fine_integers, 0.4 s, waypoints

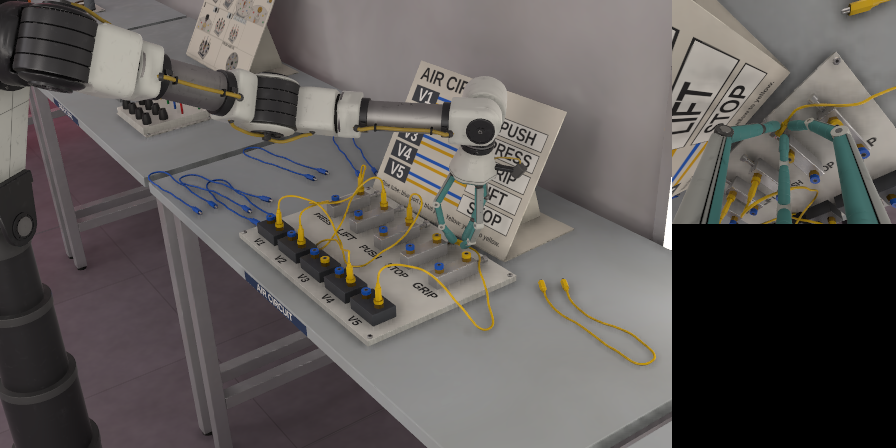R 518 -635 38, 6 16 -98, -95 31 0, 14, tips 0 -13 200, 11 6 199, -12 7 199. Base. Camera -910 -1111 902, 78 40 -48, 43 -90 -7
51782,-63477,3760,-17613,24231,1518,1377,0,-1347,19975,1132,638,19947,-1151,682,19948,0,0,0

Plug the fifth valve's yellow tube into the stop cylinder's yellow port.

51749,-63526,2894,-17608,24238,1476,1461,0,-1373,19971,1130,609,19957,-1185,678,19985,6,15,0
